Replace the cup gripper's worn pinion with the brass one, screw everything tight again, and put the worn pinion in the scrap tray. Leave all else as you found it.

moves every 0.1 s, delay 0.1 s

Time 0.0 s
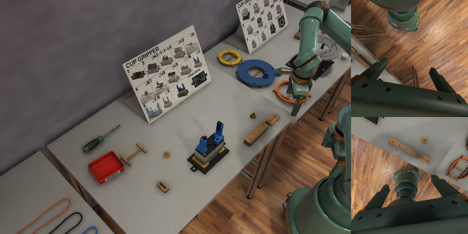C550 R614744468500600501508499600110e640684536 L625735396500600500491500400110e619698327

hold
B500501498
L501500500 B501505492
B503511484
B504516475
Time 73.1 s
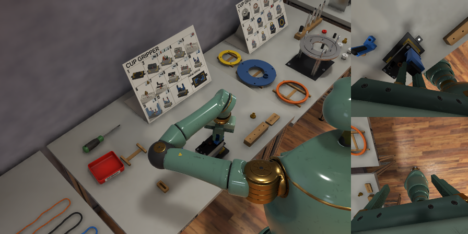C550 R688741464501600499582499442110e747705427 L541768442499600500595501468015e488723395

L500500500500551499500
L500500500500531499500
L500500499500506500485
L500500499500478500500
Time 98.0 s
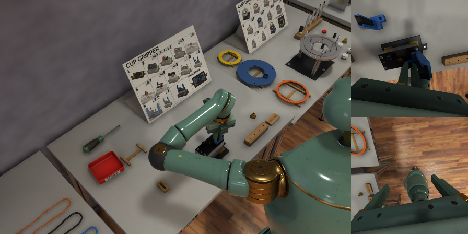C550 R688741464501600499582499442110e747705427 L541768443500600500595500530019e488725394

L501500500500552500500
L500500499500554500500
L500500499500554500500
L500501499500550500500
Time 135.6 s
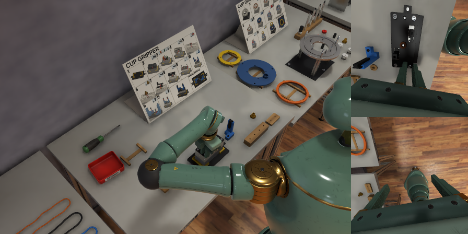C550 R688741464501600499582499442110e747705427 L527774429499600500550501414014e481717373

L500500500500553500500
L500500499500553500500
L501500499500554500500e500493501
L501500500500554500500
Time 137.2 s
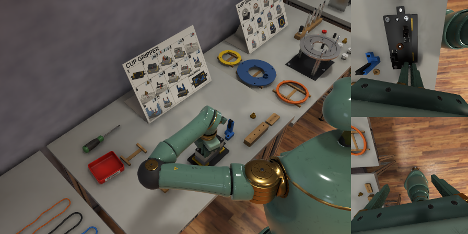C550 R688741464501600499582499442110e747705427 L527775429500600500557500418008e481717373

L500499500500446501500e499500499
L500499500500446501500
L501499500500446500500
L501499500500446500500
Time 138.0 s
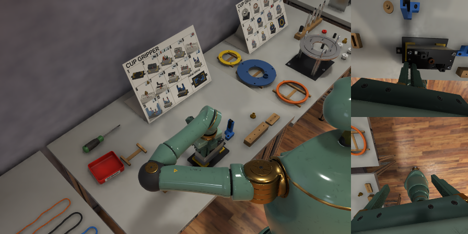C550 R688741464501600499582499442110e747705427 L528774429500600500577500564008e482720373

L500500499500447500500
L500498500500447500500e500501500
L500497500500447500500
L500497500500446500500
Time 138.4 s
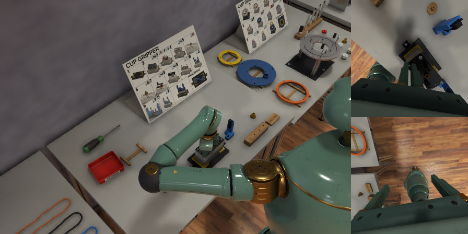C550 R688741464501600499582499442110e747705427 L528774429500600500505500600008e482721373

L501497499500450500500
L500498499499469500500
L500499500
L500499500500499500500
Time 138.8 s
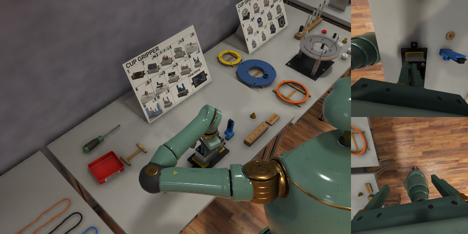C550 R688741464501600499582499442110e747705427 L528773430500600500449500586008e482723373

hold
hold
hold
L500494500
L500485500
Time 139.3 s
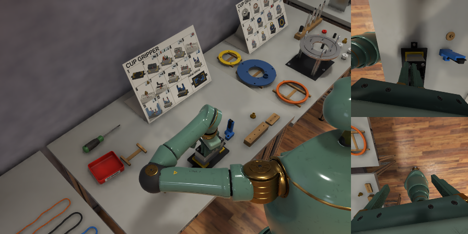C550 R688741464501600499582499442110e747705427 L528773430500600500449500586008e482723373

L500473500
L500465500
L500464500
L505468502500501500500
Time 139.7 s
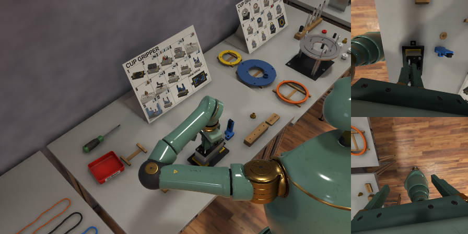C550 R688741464501600499582499442110e747705427 L528760430500600500449500586008e482719374

L526480517500507500500e507494539
L546491533499514500500
L552499538499516500500
L550502535501515500500
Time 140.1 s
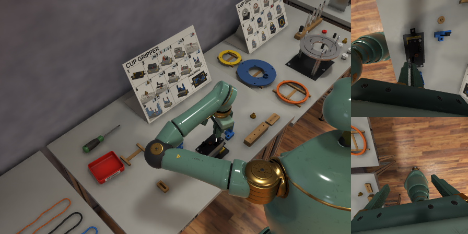C550 R688741464501600499582499442110e747705427 L541752439500600499461501592008e486716391

L548502533502514499500
L548501533501514499500
L549501534501514499500
L549502534501514499500
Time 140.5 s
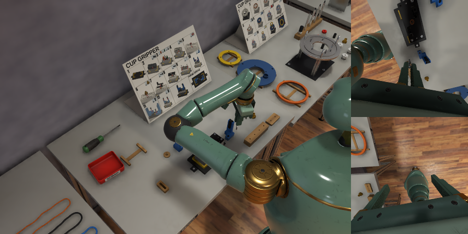C550 R688741464501600499582499442110e747705427 L563753454500600499482501598008e500716416

L549503533501514499500
L549502532501514499500
L546504530501513500500
L542508528501512500500
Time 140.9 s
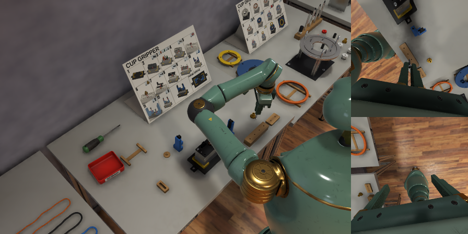C550 R688741464501600499582499442110e747705427 L585754468500600499503501600008e520714432

L533517522501510499500
L522528515501507499500
L510536507
L503538501501501499500
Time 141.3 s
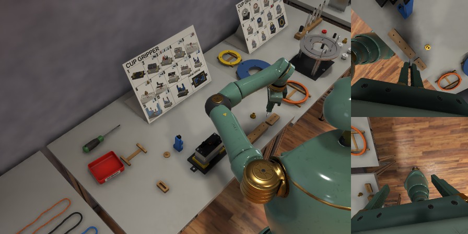C550 R688741464501600499582499442110e747705427 L598763476499600499516501599008e536716439

L500530500
L499519500
L499509500
hold
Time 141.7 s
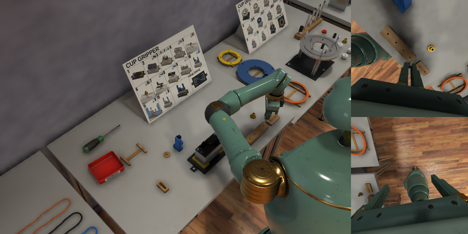C550 R688741464501600499582499442110e747705427 L598775477500600500517500599008e536724438

hold
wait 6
L500502501
L500505501
L500508500501500500500
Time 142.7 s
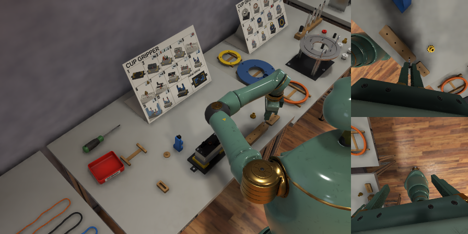C550 R688741464501600499582499442110e747705427 L598776477500600500517500599008e536725438

L500509500
L499507500
L499504500
L500502500
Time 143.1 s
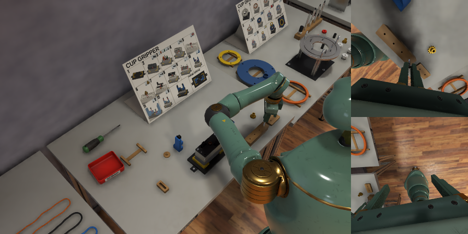C550 R688741464501600499582499442110e747705427 L598779477500600501517499599008e536727438

hold
hold
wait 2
L500502500
L500504500
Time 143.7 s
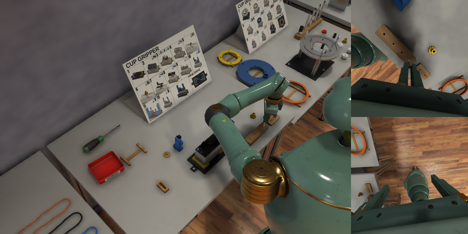C550 R688741464501600499582499442110e747705427 L598780477500600501517499599008e536727438

L500507499
L501510499
L501508500
L500505500
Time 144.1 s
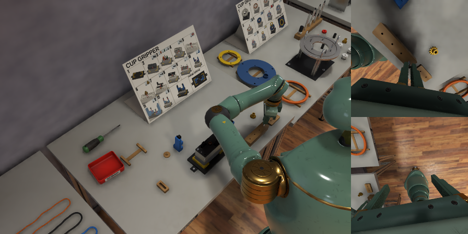C550 R688741464501600499582499442110e747705427 L598783477500600501517499599008e536729437

L500502500
L500501500500500499514
L500500500500500499507
hold
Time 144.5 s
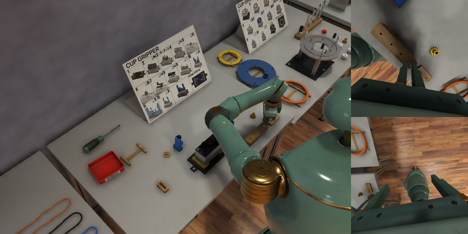C550 R688741464501600499582499442110e747705427 L598784477501600501517499599022e536730437

hold
hold
hold
hold
L500493500
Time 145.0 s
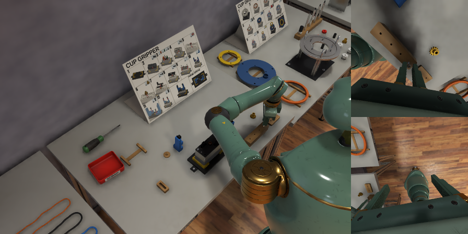C550 R688741464501600499582499442110e747705427 L598784477501600501517499599015e536731437

L500485500
L499475499500501500500
L497466498500503500500
L492466494500511501500
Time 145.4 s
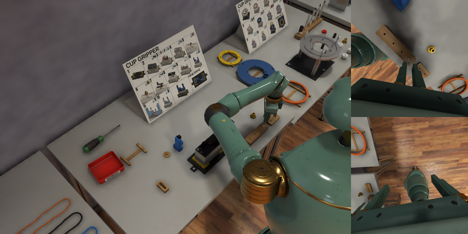C550 R688741464501600499582499442110e747705427 L598776477501600501518499598015e536727438

L485472491500522501500
L476481486500536500500e474485491
L468490481500546500500
L464496479500551501500
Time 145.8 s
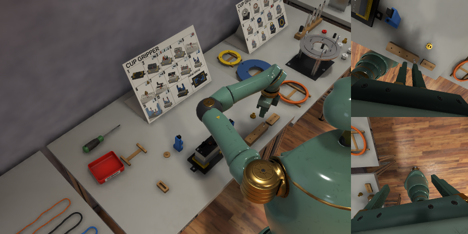C550 R688741464500600499582499442110e747705427 L589765472501600501557499582015e528717436

L462498478499555501500
L462500477499556501500
L462500477500556501500
L461499477500556500500
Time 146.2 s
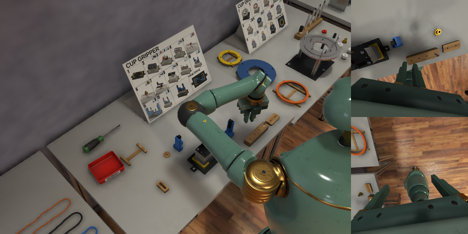C550 R688741464500600499582499442110e747705427 L572765462500600501599500512015e512711427

L461499478499555500500
L460498478499555501500
L460498478500556501500
L460498478500556501500
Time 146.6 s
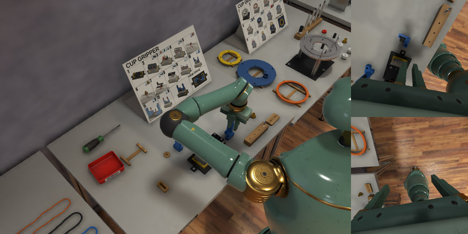C550 R688741464500600499582499442110e747705427 L554764453500600501575500433015e497705412

L460498479499555501500
L462499480499554501500
L461500480500555501500
L462500480500554501500
